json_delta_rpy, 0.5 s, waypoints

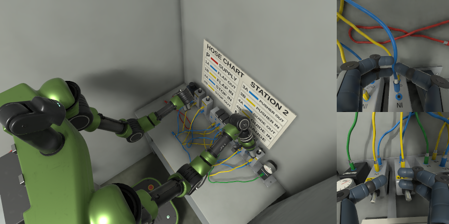R 684 -187 175, 9 0 -100, 0 100 0, 18, tips 0 -18 130, 12 16 131, -12 17 131. L 625 266 88, 11 -2 -99, 19 98 0, 0, tips 0 11 130, 12 -6 131, -12 -6 131. Base. Camera 212 -380 1277, 22 48 -85, 83 -54 -10

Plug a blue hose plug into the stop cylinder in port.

{"right": {"position": {"x": -0.1, "y": 0.1, "z": 0.1}, "thumb": {"thumb_x": 0.0, "thumb_y": -0.4, "thumb_z": 0.1}, "index": {"index_x": 0.0, "index_y": 0.3, "index_z": 0.5}, "middle": {"middle_x": 0.0, "middle_y": -0.3, "middle_z": -0.1}}, "left": {"position": {"x": 9.6, "y": 1.8, "z": -2.8}, "rotation": {"roll": -0.1, "pitch": 0.1, "yaw": 0.4}, "thumb": {"thumb_x": 0.0, "thumb_y": -8.7, "thumb_z": -5.1}, "index": {"index_x": 0.0, "index_y": 6.8, "index_z": -4.0}, "middle": {"middle_x": 0.0, "middle_y": 6.3, "middle_z": -3.3}}}
